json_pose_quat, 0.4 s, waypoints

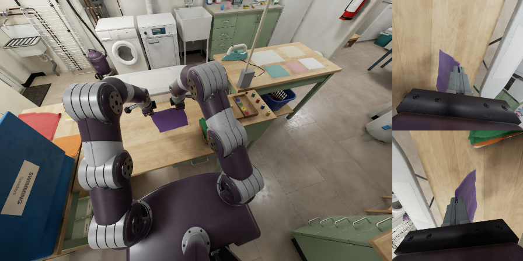R 584 -85 1050, 39 0 -92, -92 0 -39, 4. L 586 84 1055, 39 0 -92, 92 -1 39, 3. Base. Camera 12 -21 1642, 53 -16 -83, -29 -96 0
{"right": {"position": [0.584, -0.085, 1.050], "rotation": [0.142, -0.693, 0.693, -0.141], "gripper": 0.004}, "left": {"position": [0.586, 0.084, 1.055], "rotation": [0.141, 0.695, 0.691, 0.143], "gripper": 0.003}, "base": [0.000, 0.000, 0.000]}

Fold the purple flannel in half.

{"right": {"position": [0.543, -0.086, 1.034], "rotation": [0.133, -0.692, 0.697, -0.132], "gripper": 0.001}, "left": {"position": [0.545, 0.082, 1.041], "rotation": [0.134, 0.696, 0.692, 0.134], "gripper": 0.002}}
